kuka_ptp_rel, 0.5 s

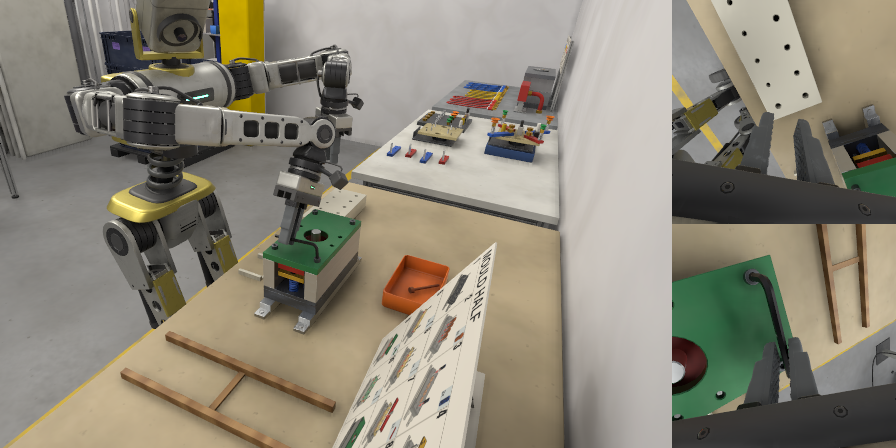R joints 101 22 -105 84 -93 104 59, 489 -173 1010, 1 -47 -88, 2 -88 47, 11. L joints 105 49 -94 115 -78 92 -57, 389 181 1051, 0 0 -100, 85 -53 0, 22. Torso joints 438. Base. Camera 889 -780 1436, -39 79 -47, 88 47 6

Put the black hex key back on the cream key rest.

R: PTP_REL {A1 3.62, A2 -19.57, A3 -20.78, A4 -13.18, A5 2.84, A6 5.62, A7 -0.84}
